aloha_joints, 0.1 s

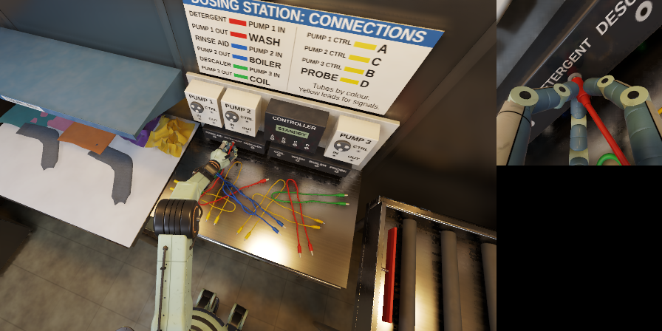R joints -21 48 88 -142 40 -41, 737 192 968, 94 -5 -33, -33 -26 -91, 7, tips 0 -9 144, 12 7 146, -11 6 145. Torso joints 280. Base. Camera 199 -141 1909, 44 20 -88, 38 -93 -2
[-0.368, 0.845, 1.541, -2.481, 0.704, -0.719, 0.05, 0.000, -0.009, 0.144, 0.012, 0.007, 0.146, -0.011, 0.006, 0.145, 0.280, 0.000, 0.000, 0.000]

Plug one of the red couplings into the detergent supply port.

[-0.363, 0.860, 1.508, -2.476, 0.688, -0.731, 0.22, 0.000, 0.015, 0.128, -0.025, -0.012, 0.113, 0.025, -0.013, 0.113, 0.280, 0.000, 0.000, 0.000]
